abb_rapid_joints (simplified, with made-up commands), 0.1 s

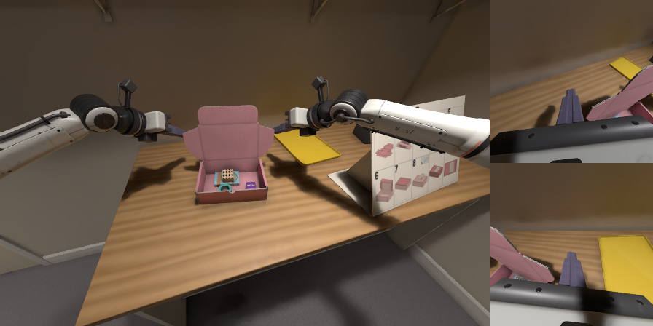R joints 92 49 -90 92 -108 40 -136, 683 -171 965, 71 38 -60, 27 -92 -27, 0. L joints 82 48 -75 91 70 -47 38, 685 176 966, 70 -38 -60, -27 -92 27, 0. Torso joints 281. Base. Head -5 40. Camera 155 -7 1260, 76 -6 -64, -8 -100 0
T_ROB_R: MoveAbsJ [91.8,48.8,-90.1,92.3,-108.0,40.4,-136.0], v10, fine, tool0;
T_ROB_R: g_MoveTo 0.0;
T_ROB_L: MoveAbsJ [81.5,48.1,-75.1,91.5,69.6,-47.3,38.3], v10, fine, tool0;
T_ROB_L: g_MoveTo 0.0;
Set_torso [281.5];
Set_base [0.0,0.0,0.0];
Set_head [-4.6,40.1];

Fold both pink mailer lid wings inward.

T_ROB_R: MoveAbsJ [90.8,46.8,-90.0,90.6,-107.6,38.8,-136.6], v150, fine, tool0;
T_ROB_L: MoveAbsJ [81.6,46.1,-76.4,89.3,70.7,-44.7,37.1], v150, fine, tool0;
Set_torso [280.4];
Set_head [-4.5,40.1];
